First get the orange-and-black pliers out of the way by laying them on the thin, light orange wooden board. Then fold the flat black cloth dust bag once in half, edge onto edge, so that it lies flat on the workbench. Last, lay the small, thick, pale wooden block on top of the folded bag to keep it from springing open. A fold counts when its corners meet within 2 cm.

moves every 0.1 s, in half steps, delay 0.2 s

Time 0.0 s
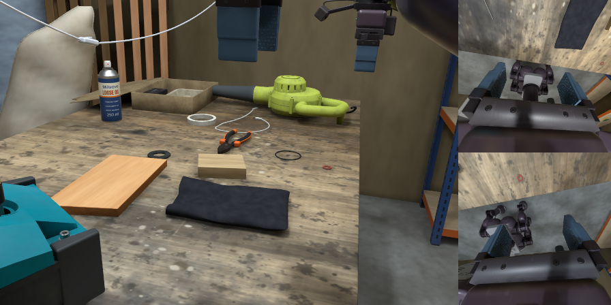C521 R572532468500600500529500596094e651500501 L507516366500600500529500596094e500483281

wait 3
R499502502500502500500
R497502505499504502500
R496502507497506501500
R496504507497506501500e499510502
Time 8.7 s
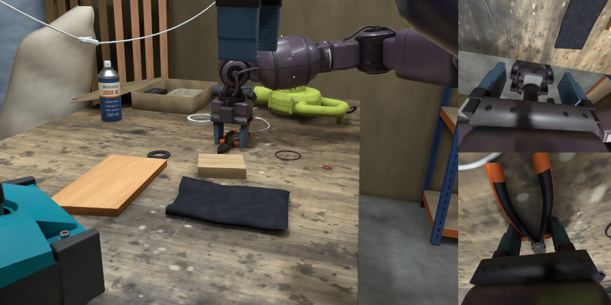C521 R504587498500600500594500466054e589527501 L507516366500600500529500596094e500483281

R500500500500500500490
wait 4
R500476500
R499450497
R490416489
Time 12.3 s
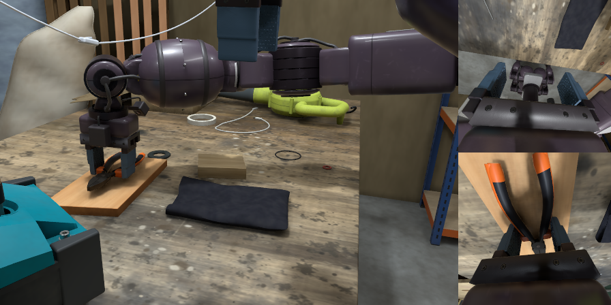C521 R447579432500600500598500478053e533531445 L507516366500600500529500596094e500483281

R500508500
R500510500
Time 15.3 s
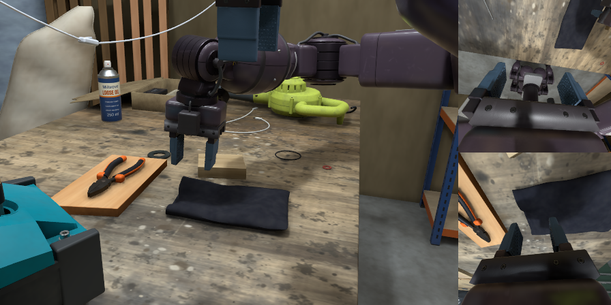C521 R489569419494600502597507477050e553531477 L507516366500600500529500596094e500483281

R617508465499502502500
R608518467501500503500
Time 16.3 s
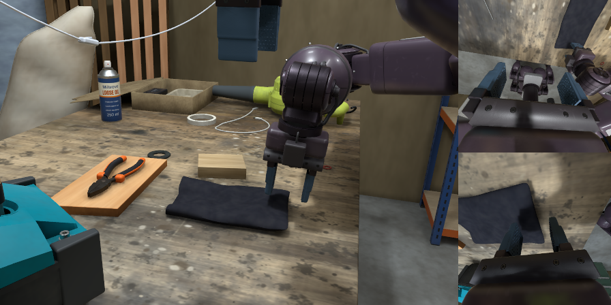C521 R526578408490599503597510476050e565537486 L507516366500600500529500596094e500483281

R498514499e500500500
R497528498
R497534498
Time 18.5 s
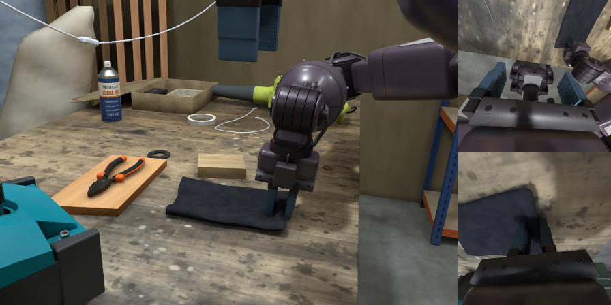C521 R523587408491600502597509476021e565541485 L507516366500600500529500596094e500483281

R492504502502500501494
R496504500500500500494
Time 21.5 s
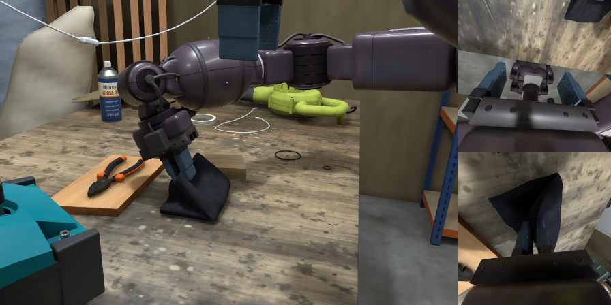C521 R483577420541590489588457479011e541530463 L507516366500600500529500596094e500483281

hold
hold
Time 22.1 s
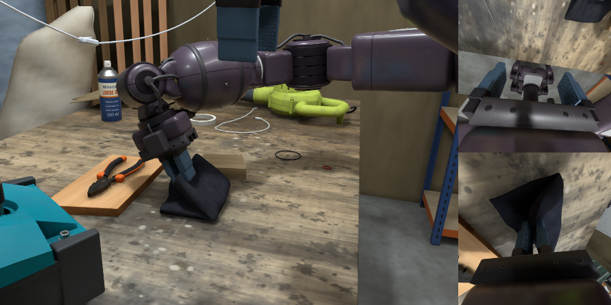C521 R483577420541590489588457479010e541531462 L507516366500600500529500596094e500483281

R480514502498500492500
R475520503498500492500e478500466
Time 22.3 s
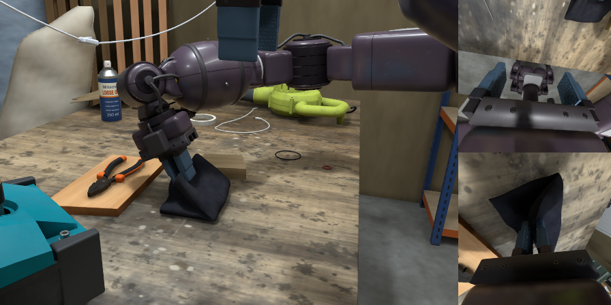C521 R483577420541590489588457479010e541531462 L507516366500600500529500596094e500483281

R475518506500500493500e478490466
R475514506500500493500e479492464
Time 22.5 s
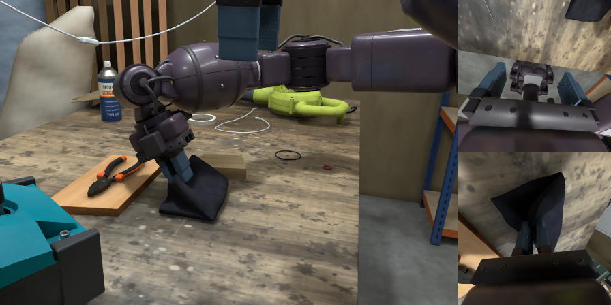C521 R481578420544589489587455479010e540531460 L507516366500600500529500596094e500483281

R479512504499500495524e482502464
R487510502
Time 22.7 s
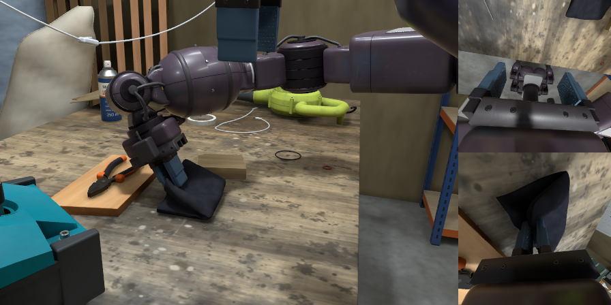C521 R478581421546588488585452479010e538530456 L507516366500600500529500596094e500483281

hold
hold
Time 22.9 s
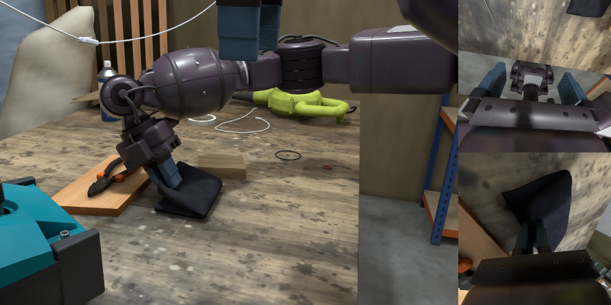C521 R476581421548587488584450479010e536531452 L507516366500600500529500596094e500483281

hold
hold
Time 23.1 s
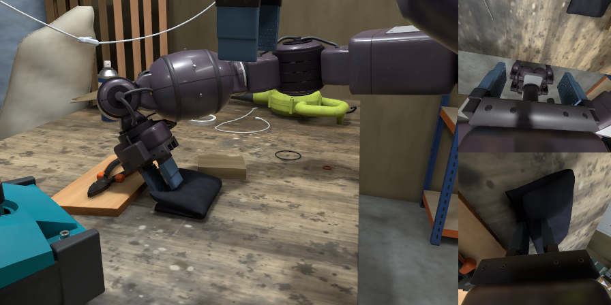C521 R475582421549586488584450479024e535531451 L507516366500600500529500596094e500483281

hold
hold
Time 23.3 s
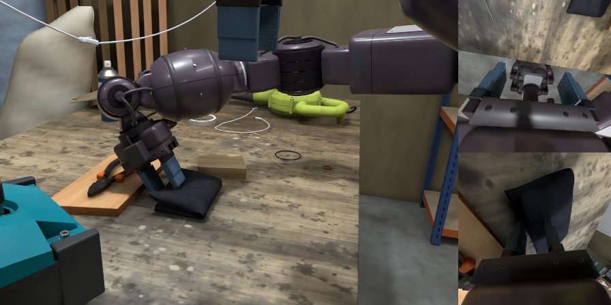C521 R475582421548587488584450479034e535531451 L507516366500600500529500596094e500483281

hold
hold
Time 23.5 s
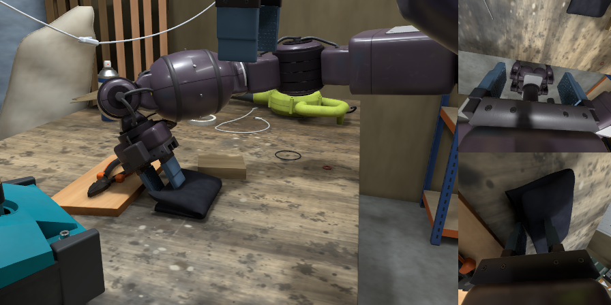C521 R475582421548587488584450479034e535531451 L507516366500600500529500596094e500483281

R492480502
R483458506500500500540
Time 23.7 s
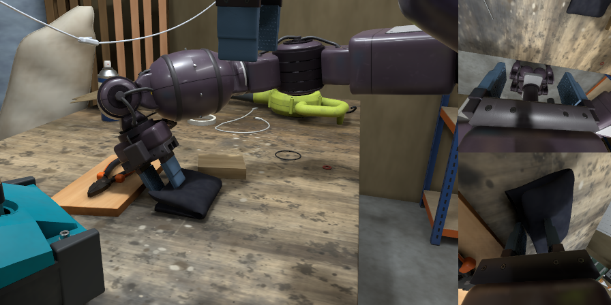C521 R475582421548587488584450479034e535531451 L507516366500600500529500596094e500483281

R480444509500498500540e488462486
R488448516500494500540e492458493
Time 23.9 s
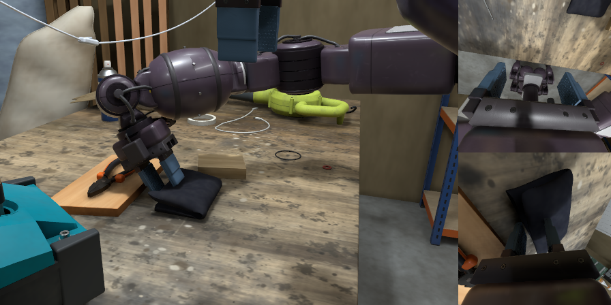C521 R474579422548587488584450479034e535530451 L507516366500600500529500596094e500483281

R500462523494474506540e503464514
R511478528489450514540
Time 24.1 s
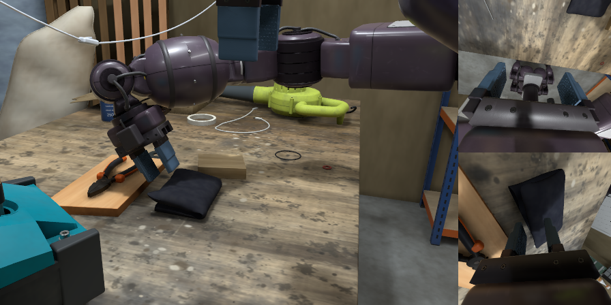C521 R472574423549587488584450480034e534527449 L507516366500600500529500596094e500483281

R521490531487438518540
R525496536487436518527
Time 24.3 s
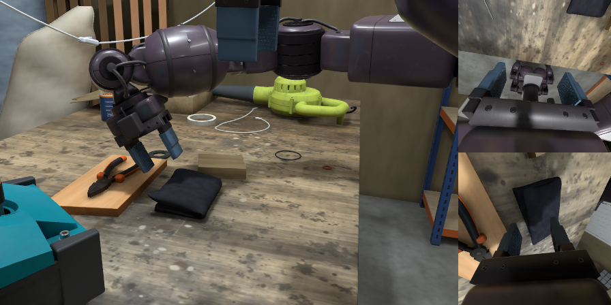C521 R473570425547588491587452491060e534522450 L507516366500600500529500596094e500483281

R528502538485436517500
R531502537485436517500
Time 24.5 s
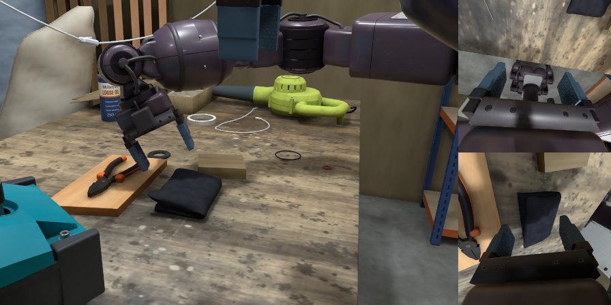C521 R475569429543590498590458514089e536521455 L507516366500600500529500596094e500483281

R532500536487436518500
R531500535487436518500
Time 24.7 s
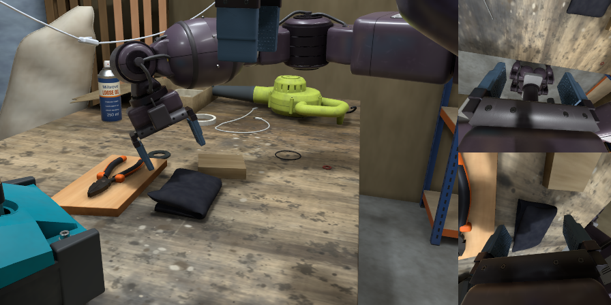C521 R477570432538592501587463531094e540520462 L507516366500600500529500596094e500483281

R531502537485436517500
R535504539485436517500
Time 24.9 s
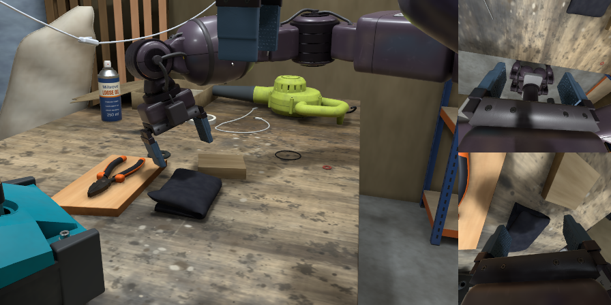C521 R481570435532595505580470553094e545519469 L507516366500600500529500596094e500483281

R535506539484436519500
R532506536486436520500e559492554
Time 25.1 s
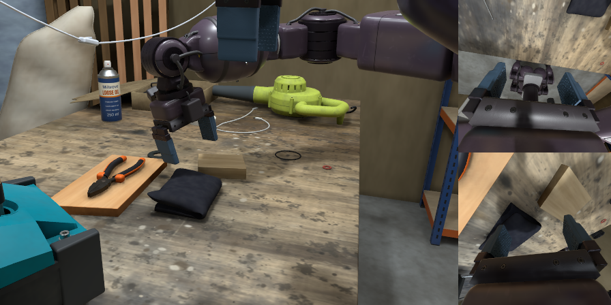C521 R485570440522597507563480575094e550518475 L507516366500600500529500596094e500483281

R528510531487436518500e557500548
R526512530488438516500e556508543
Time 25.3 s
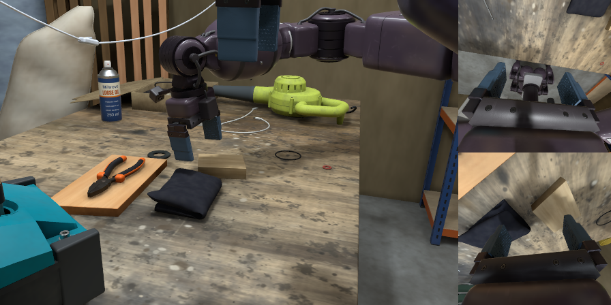C521 R488571444514599506544488589094e556518481 L507516366500600500529500596094e500483281

R528518531488450512500
R528522531492466509500
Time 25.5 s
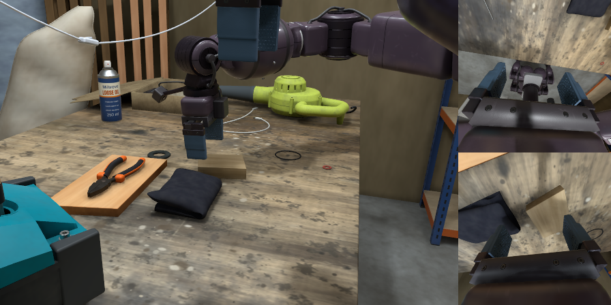C521 R491572447507600504523495597094e562518486 L507516366500600500529500596094e500483281

R526528527497484505500
R522530522
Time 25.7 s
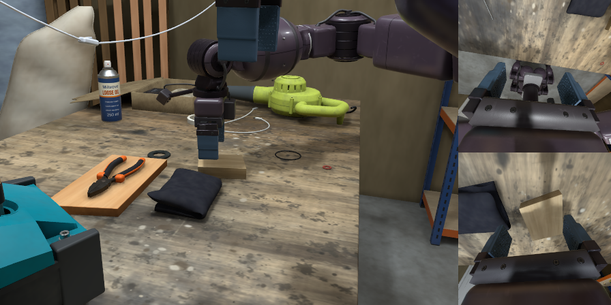C521 R494574451502600501507499600094e568519490 L507516366500600500529500596094e500483281

R513520513498500499500
hold
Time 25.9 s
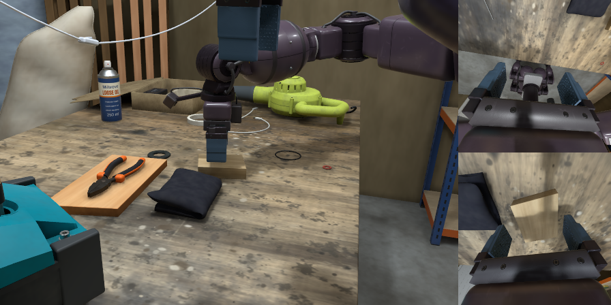C521 R497577453500600500502500600094e572520493 L507516366500600500529500596094e500483281

R500498500500500500500
hold
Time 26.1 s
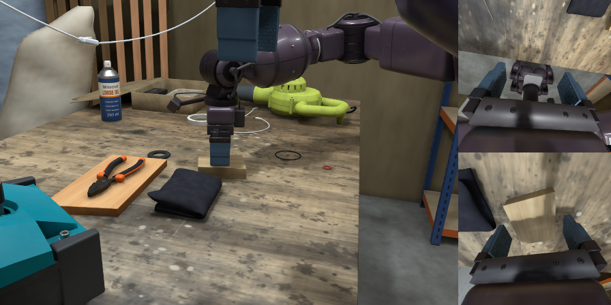C521 R498578454501600500502500600094e574520494 L507516366500600500529500596094e500483281

R500502500
R500506500
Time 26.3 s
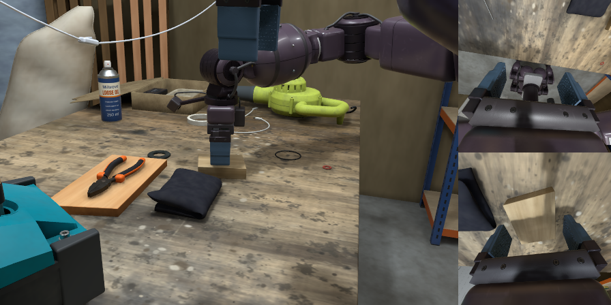C521 R498578454501600500502500600094e574520494 L507516366500600500529500596094e500483281

R500508500
R500510500499498502500
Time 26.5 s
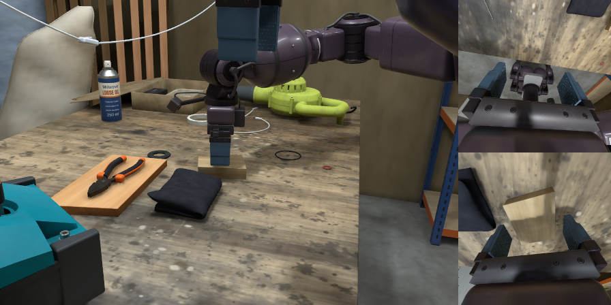C521 R498578454501600500502500600094e574520494 L507516366500600500529500596094e500483281

R499512502
R500512500
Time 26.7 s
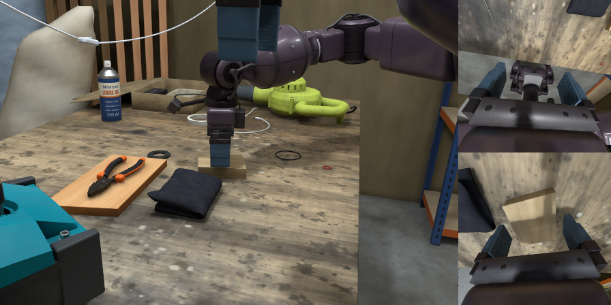C521 R498579454501600500502500600094e574521494 L507516366500600500529500596094e500483281

R500512500502500501500
R500512500
